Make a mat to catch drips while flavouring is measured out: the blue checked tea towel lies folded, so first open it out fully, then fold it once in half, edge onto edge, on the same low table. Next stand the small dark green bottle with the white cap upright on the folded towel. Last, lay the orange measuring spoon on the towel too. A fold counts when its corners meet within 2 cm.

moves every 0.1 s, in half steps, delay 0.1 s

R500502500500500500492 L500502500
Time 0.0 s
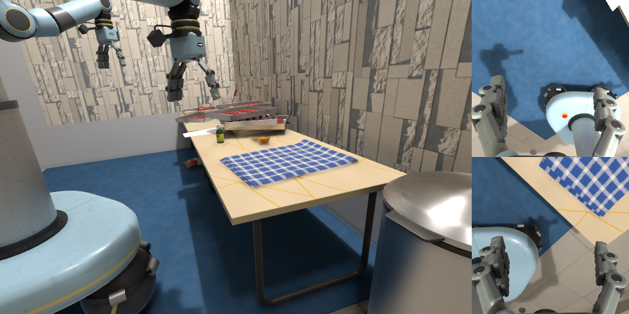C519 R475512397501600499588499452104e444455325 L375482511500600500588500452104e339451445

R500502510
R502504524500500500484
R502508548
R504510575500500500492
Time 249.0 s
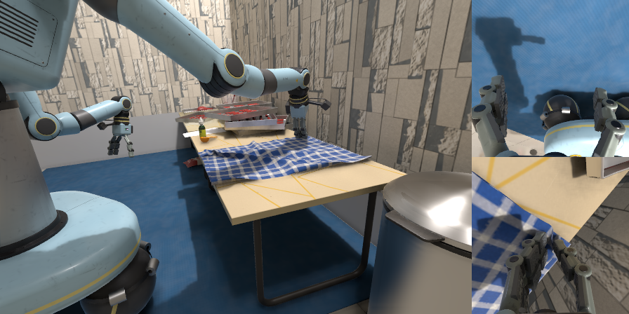C519 R562558473519592534544461581010e493499400 L368575498489597479588500452104e336527441

R502500501502500501495
R500500500502500501495
R500502500500500500493
hold
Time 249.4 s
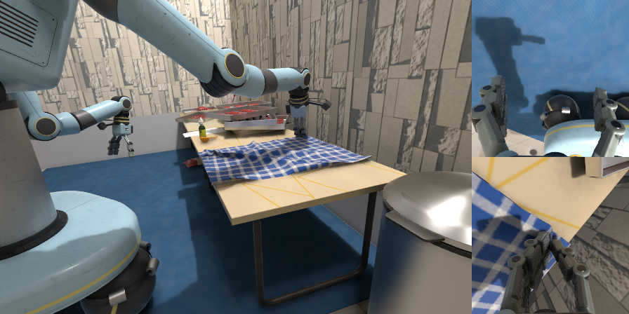C519 R562558473518592535544461581002e493498400 L368575498489597479588500452104e336527441

hold
hold
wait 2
R500500500
R501496498
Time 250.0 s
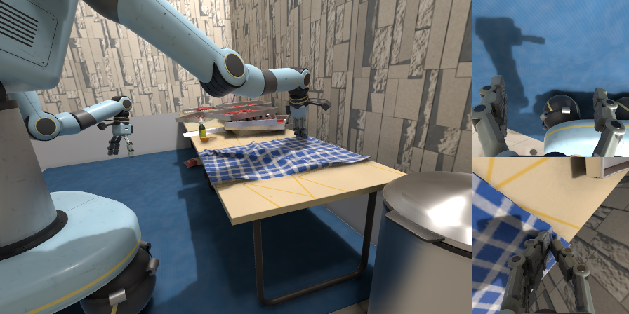C519 R562558473518592534544461581002e493498400 L368575498489597479588500452104e336527441

R503490500
R507484500
R509482502
R513488502
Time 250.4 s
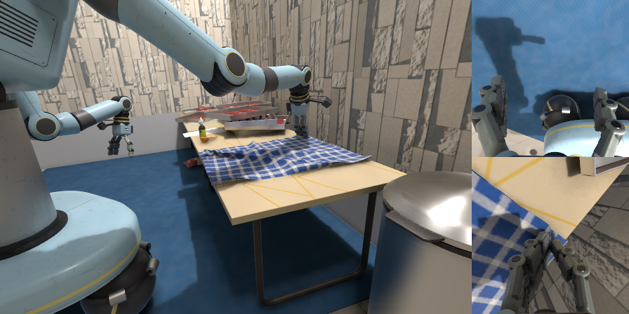C519 R563555473519592534544461581002e493498400 L368575498489597479588500452104e336527441

R515496503
R515500503
R513500502
R509500502
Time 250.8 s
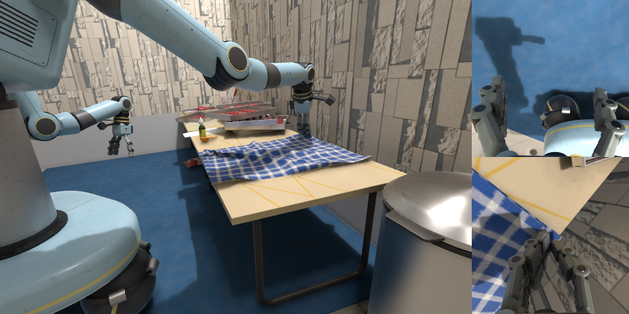C519 R565554474518592534544461581002e495495402 L368575498489597479588500452104e336527441

hold
hold
hold
R503500502501500498500
R508498506502500497500
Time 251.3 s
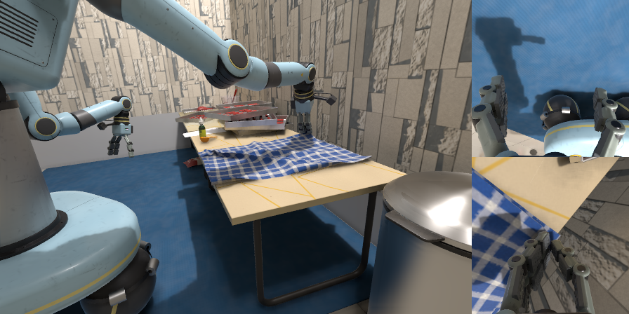C519 R566554474519592534544461581002e495494403 L368575498489597479588500452104e336527441

R512496507504500495500
R514496508504502495500
R512496507504502495500
R510496507
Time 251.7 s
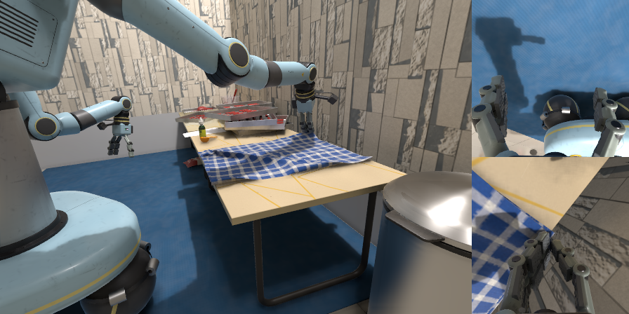C519 R569553475521591536543458580002e496493404 L368575498489597479588500452104e336527441

R506500502502500497500
R502500501
hold
hold
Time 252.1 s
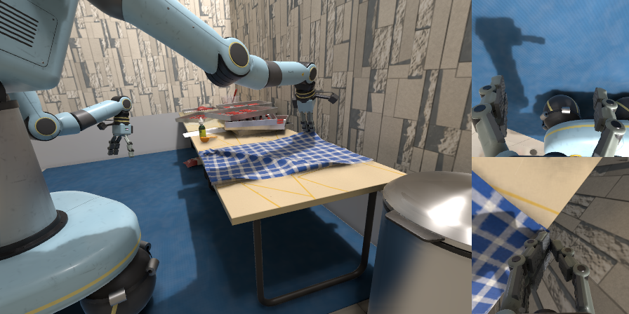C519 R570553476523590538543456579002e496492404 L368575498489597479588500452104e336527441

hold
R500504500
R500508503503500500500
R501512506504500498500
R498514506504502495500
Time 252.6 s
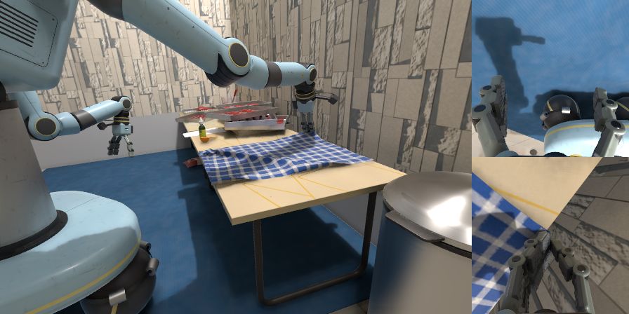C519 R570554476523589538542455579002e496492404 L368575498489597479588500452104e336527441

R498514506505502494500
R498514506505500496500
R501512506504500498500
R501508506502500497518
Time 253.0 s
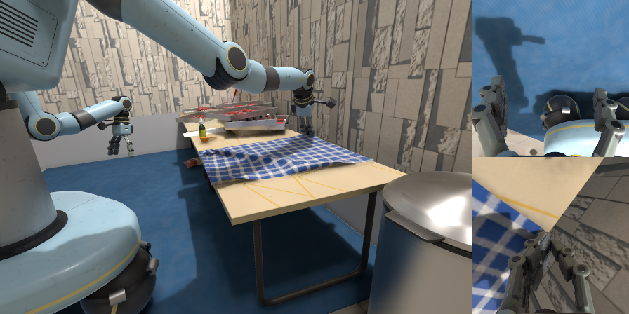C519 R569557478526587541541452577002e495494403 L368575498489597479588500452104e336527441

R501502506
R504498505501500498522
R505494506
R506494509
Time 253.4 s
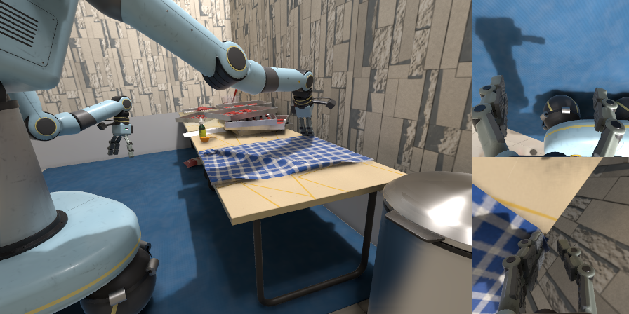C519 R570557479528587542541450576024e494494404 L368575498489597479588500452104e336527441

R504496508
R504496505
R502494501
R500488497500500500503
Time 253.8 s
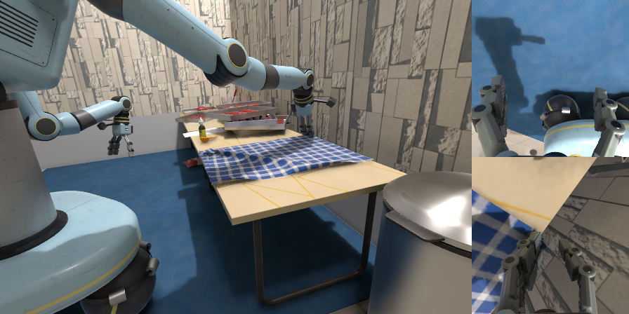C519 R571556480528587542541450576024e495492406 L368575498489597479588500452104e336527441

R496482492499500502500
R494478488495500504503
R491472481490500507500
R486468475487500511500
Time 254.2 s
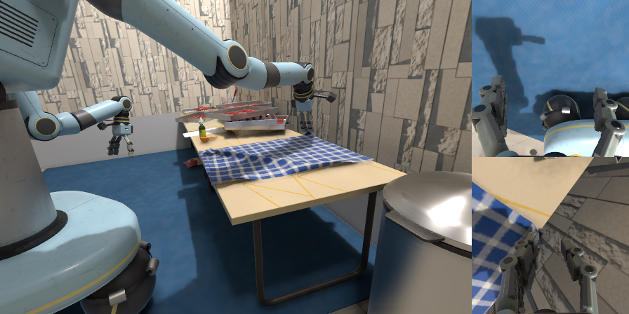C519 R570551478526588539542453578030e495494404 L368575498489597478588500452104e336527441

R486472475487498511500
R488480479490498510500
R494488488
hold
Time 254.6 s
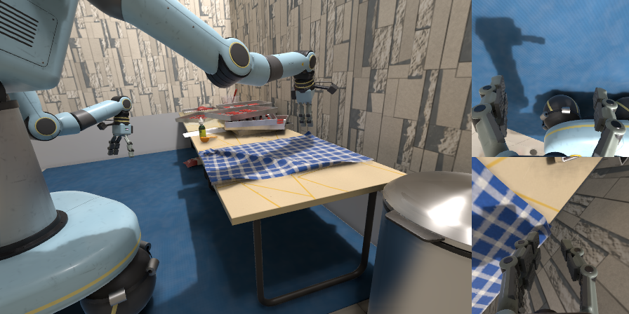C519 R567545474520593532544462581030e496493402 L368575498489597479588500452104e336527441

hold
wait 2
R500502500498500499500
R502506501504500498483
R503514502514500495500
